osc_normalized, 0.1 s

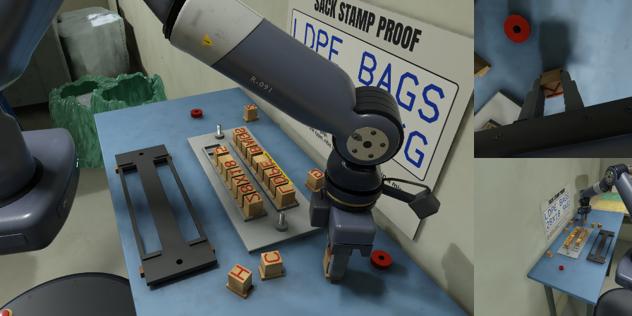R 587 -240 31, 0 0 -100, -27 -96 0, 25. Camera 387 -552 460, 15 80 -59, 98 -18 -1

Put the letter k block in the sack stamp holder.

[-0.003, 0.000, 0.073, 0.000, 0.000, 0.000, 0.75]
